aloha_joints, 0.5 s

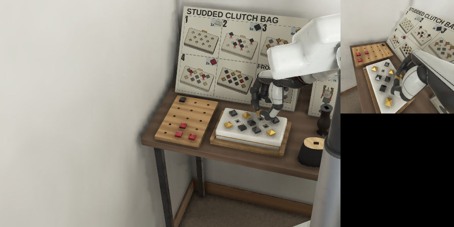R joints 24 1 128 44 42 -69, 541 -53 58, -2 35 -94, 100 -1 -3, 4, tips 24 48 155, 26 83 157, 9 64 89, -14 61 80, -31 59 73. Torso joints 355. Camera -431 504 1026, 73 -21 -65, -34 -94 -9
[0.427, 0.011, 2.233, 0.772, 0.739, -1.207, 0.03, 0.024, 0.048, 0.155, 0.026, 0.083, 0.157, 0.009, 0.064, 0.089, -0.014, 0.061, 0.080, -0.031, 0.059, 0.073, 0.355]

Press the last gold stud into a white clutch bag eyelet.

[0.429, 0.022, 2.238, 0.782, 0.727, -1.220, 0.00, 0.024, 0.052, 0.154, 0.026, 0.080, 0.155, 0.009, 0.063, 0.093, -0.014, 0.060, 0.083, -0.030, 0.058, 0.076, 0.355]
